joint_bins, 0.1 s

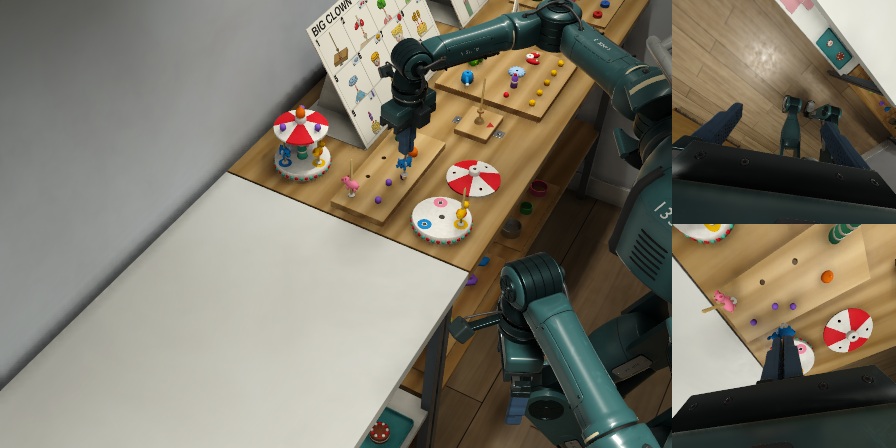R joints 89 66 -90 92 -91 89 70, 472 -390 134, 0 0 -100, -69 -72 0, 4. L joints 94 63 -73 127 -76 105 -114, 340 240 242, 0 0 -100, 0 -100 0, 110. Torso joints 356. Base. Camera 541 959 1261, 4 -71 -71, -100 -5 -1

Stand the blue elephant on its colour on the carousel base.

129 128 128 136 129 128 98 0 128 128 128 128 128 128 128 255 128 128 128 128
